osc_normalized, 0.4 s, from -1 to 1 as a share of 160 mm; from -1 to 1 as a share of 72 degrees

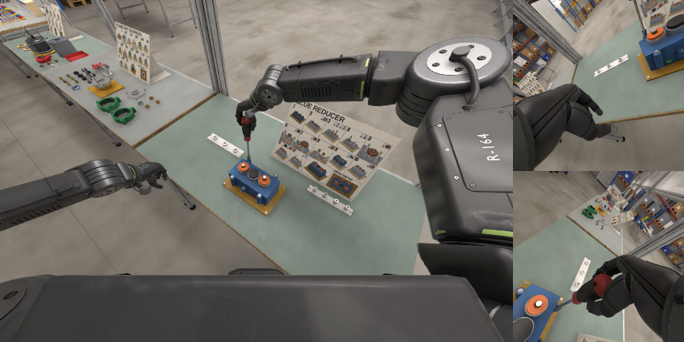R 589 34 1146, 0 0 -100, 73 69 0, 33, tips 9 16 104, 21 64 106, 5 61 105, -8 35 47, -18 35 43. L 421 324 1042, 0 0 -100, -99 17 0, 10, tips 13 -24 105, 13 -56 106, 5 -37 62, -9 -34 55, -18 -33 50. Base. Head 0 56. Camera 125 2 1551, 56 0 -83, 0 -100 0

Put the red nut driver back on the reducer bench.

[0.000, 0.000, 0.000, 0.000, 0.000, 0.000, 0.35, 0.012, 0.048, 0.006, -0.006, -0.071, 0.001, 0.000, -0.027, 0.006, 0.001, -0.006, 0.039, 0.006, -0.005, 0.038, 0.000, 0.000, 0.000, 0.000, 0.000, 0.000, 0.76, 0.000, 0.000, 0.000, 0.000, 0.000, 0.000, 0.000, 0.000, 0.000, 0.000, 0.000, 0.000, 0.000, 0.000, 0.000, 0.000, 0.000, 0.000, 0.000, 0.000]
